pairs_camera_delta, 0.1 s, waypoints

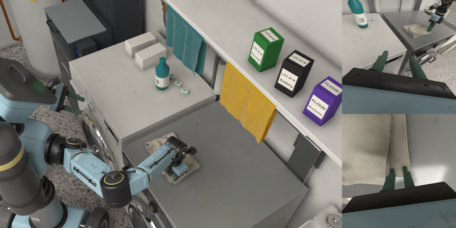R 9 260 1610, -3 64 77, 65 60 -46, 21. L -395 -37 1671, 88 32 35, -6 81 -58, 58. Camera 1422, 3 -64 -77

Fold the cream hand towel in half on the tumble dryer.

R: position x=+1 y=+1 z=+0 rotation rx=-0.3 ry=+0.0 rz=-0.2 | L: position x=+0 y=+0 z=+0 rotation rx=+0.7 ry=-0.1 rz=+0.0
